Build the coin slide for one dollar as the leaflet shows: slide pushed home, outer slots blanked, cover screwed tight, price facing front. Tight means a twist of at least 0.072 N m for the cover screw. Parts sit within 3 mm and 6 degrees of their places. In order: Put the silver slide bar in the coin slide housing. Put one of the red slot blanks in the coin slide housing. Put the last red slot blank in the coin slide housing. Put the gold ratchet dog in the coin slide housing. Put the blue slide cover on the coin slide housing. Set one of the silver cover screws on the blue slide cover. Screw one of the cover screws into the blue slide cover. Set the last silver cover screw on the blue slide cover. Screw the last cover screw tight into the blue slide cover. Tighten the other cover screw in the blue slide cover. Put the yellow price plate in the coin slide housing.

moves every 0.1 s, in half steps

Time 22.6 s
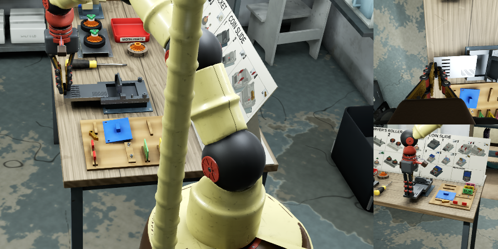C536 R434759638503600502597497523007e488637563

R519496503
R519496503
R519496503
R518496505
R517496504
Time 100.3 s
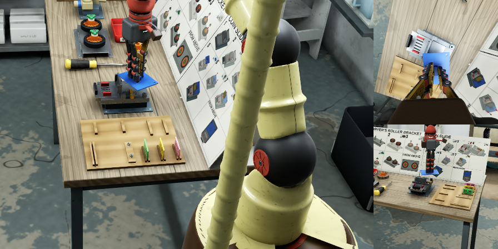C536 R486745642500600500579500561011e524622563

R498504525500538500500
R498504525500538500500
R499504523500538500500
R499504523500536500500
R499502516500522500500
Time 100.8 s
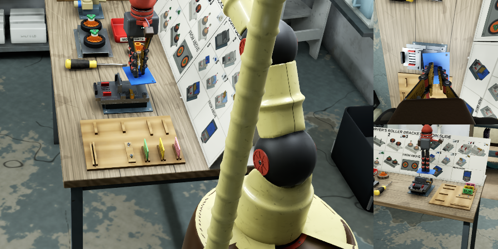C536 R487745648499600499595501532011e524625566

hold
hold
R496504499501500498500
R496504499
hold
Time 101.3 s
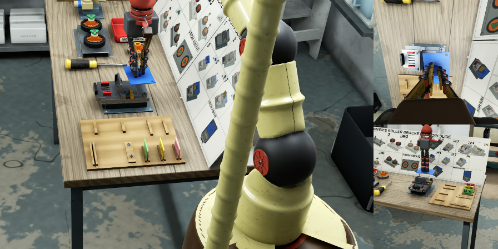C536 R487745648500600500595500531011e524625567

R496506502500502500500
R491516506500506500500
R486528510500512500500
R483534511500512500500
R487532508500508500500
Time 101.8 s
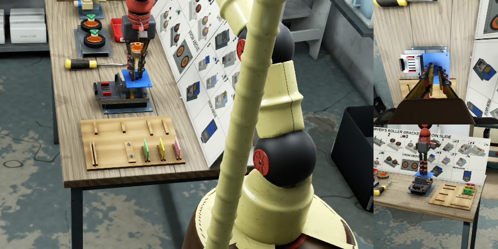C536 R485750649500600500597500524011e522628569

R491526503502504501500
R492522502
R491524499
R492522502
R493516503
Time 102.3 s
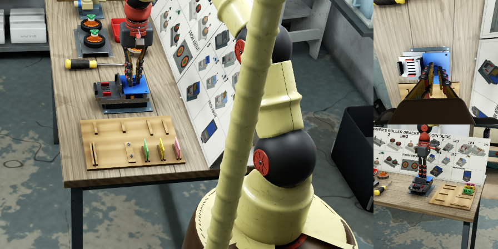C536 R483755650499600501597501523011e521631570

hold
hold
hold
hold
hold
hold
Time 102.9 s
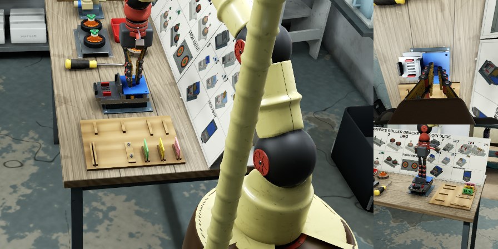C536 R483755650499600501597501523011e521632570

R494504501498500499500
R494506501
R493506503498502499500
hold
R494506501
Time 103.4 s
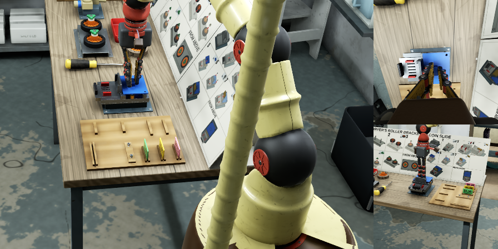C536 R483756650500600500597500522011e520633571

R494508501
R494508501
hold
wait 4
R500504500
hold
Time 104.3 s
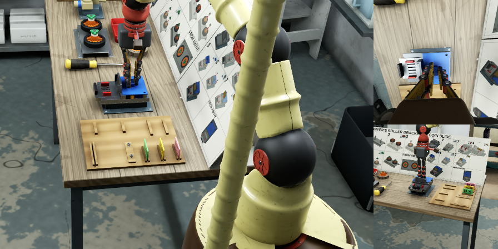C536 R482756650500600500597500522011e520633571

hold
R497502501499500497500
hold
hold
hold
R496504502
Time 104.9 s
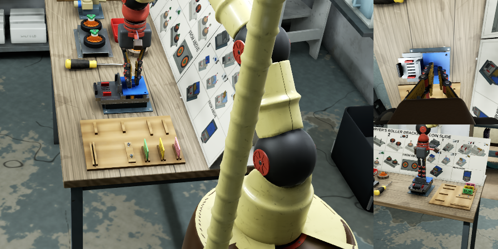C536 R483756650501600500597500522011e520633571

R496506502
hold
R496506502
hold
R497508501
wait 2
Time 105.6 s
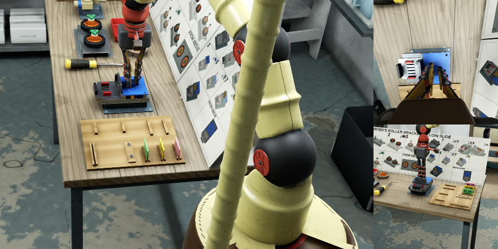C536 R483757650500600500597500522011e520633571

hold
hold
hold
R497506501
hold
R496506499
R496504499499500502500
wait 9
R496504499
hold
hold
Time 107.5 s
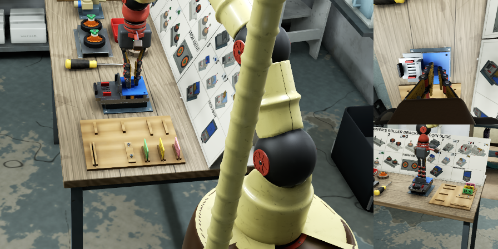C536 R482757650500600500597500522011e520633571

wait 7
R497504501
hold
hold
hold
hold
hold
hold
R500504500
R500504500498502499500
hold
R496504502
R496504502500500500500
hold
hold
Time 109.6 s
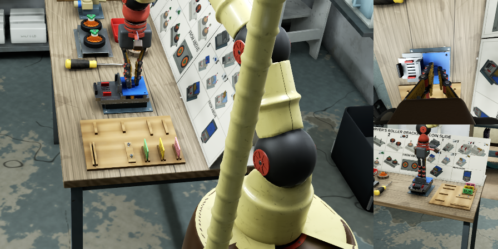C536 R483757650500600500598500522011e520633571

hold
hold
hold
hold
hold
hold
R496504502
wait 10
R496506502500498500500
hold
hold
hold
hold
hold
R496504499
hold
hold
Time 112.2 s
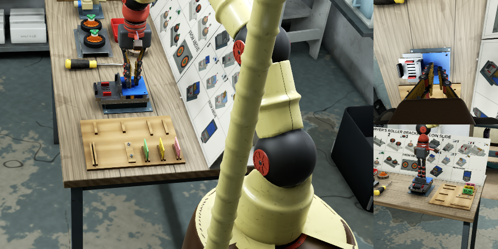C536 R482757650500600500597500522011e520633571

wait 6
R497504501500500500514
R497504501500500500506
hold
hold
hold
hold
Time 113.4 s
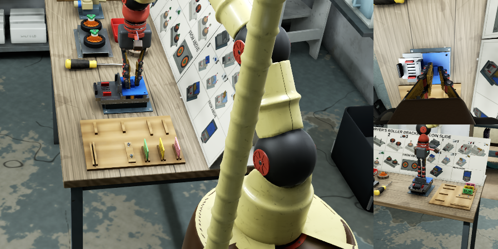C536 R482757650500600500597500522017e520633571

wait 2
R497500501
R497496501
R497492501
R497492501
R496490502
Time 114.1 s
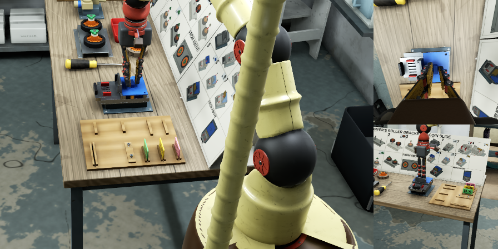C536 R483755650500600500597500522017e520632571

R496490502
R500484500498498499500
R503476495498494499500
R503470492500492500500
R500474493500492500500
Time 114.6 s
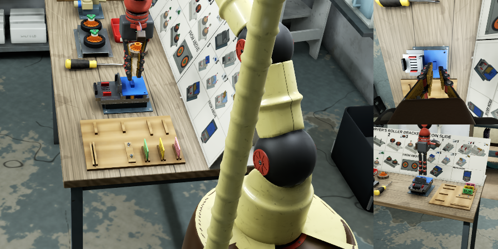C536 R484748649499600500597501526017e522628569

R498486496
hold
hold
hold
hold
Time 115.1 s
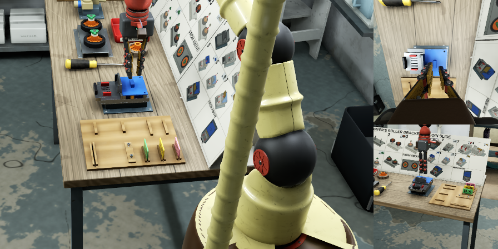C536 R484747649500600500596500527017e522627568

R498504482500484500500
R498506463500468500500
R497508450500462500500
R497508450500462500500
R496512452498462499500
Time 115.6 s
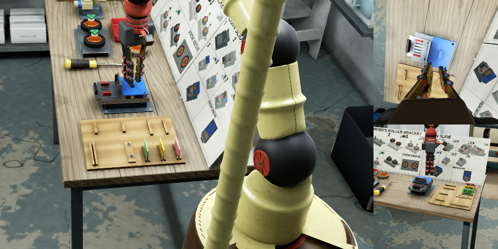C536 R484748638499600500585501553017e523623563

R498514453498462499500
R497512455498462499500
R496508452500462500500
R496508452500462500500
R498508453500462500500
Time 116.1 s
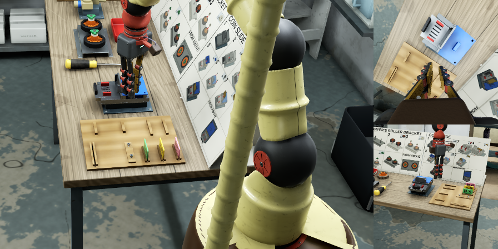C536 R484749626499600500562500578017e523618556

R499510454498462499500
R499510454498462499500
R497508455498462499500
R498510453498462499500
R498510453500462500500
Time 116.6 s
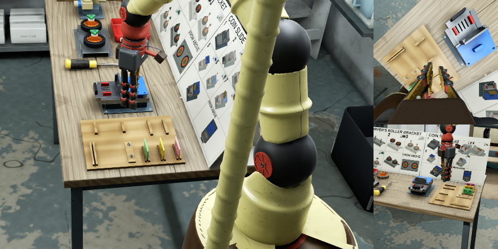C536 R484751613500600500532500595017e524614550

R498510453500462500500
R497508455498462499500
R498510453498462499500
R498510453498462499500
R498512453500464500500
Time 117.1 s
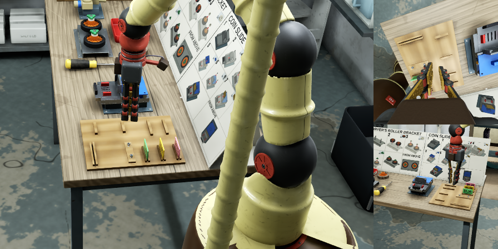C536 R484753601500600500498500600017e524611543

R497520462500470500500
R497530469498478499500
R496538478498484499500
R495544482498488499500
R498548482500490500500
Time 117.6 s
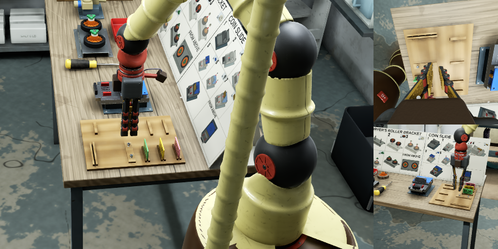C536 R484761594501600500481500598017e522612542

R499546483500492500500
R499530487500494500500
hold
R496504502
hold
